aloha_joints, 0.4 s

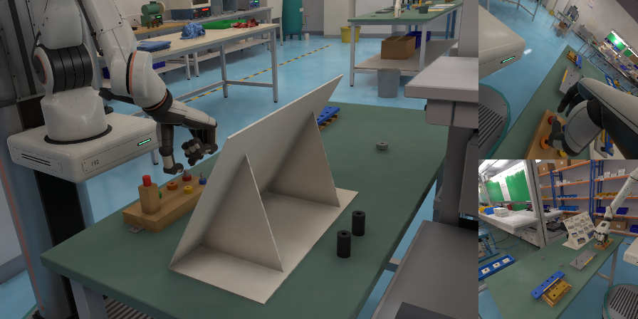R joints 13 10 137 30 63 -156, 385 55 54, 0 1 -100, 0 100 1, 10, tips 24 44 155, 25 89 157, 8 61 105, -14 57 94, -30 55 85. Torso joints 505. Base. Camera 1080 -645 465, -57 73 -37, 81 59 -7
[0.232, 0.171, 2.397, 0.531, 1.098, -2.731, 0.08, 0.024, 0.044, 0.155, 0.025, 0.089, 0.157, 0.008, 0.061, 0.105, -0.014, 0.057, 0.094, -0.030, 0.055, 0.085, 0.505, 0.000, 0.000, 0.000]

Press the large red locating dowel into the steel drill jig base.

[0.228, 0.208, 2.405, 0.569, 1.051, -2.755, 0.07, 0.024, 0.043, 0.155, 0.025, 0.089, 0.157, 0.008, 0.061, 0.106, -0.014, 0.057, 0.095, -0.030, 0.055, 0.085, 0.505, 0.000, 0.000, 0.000]
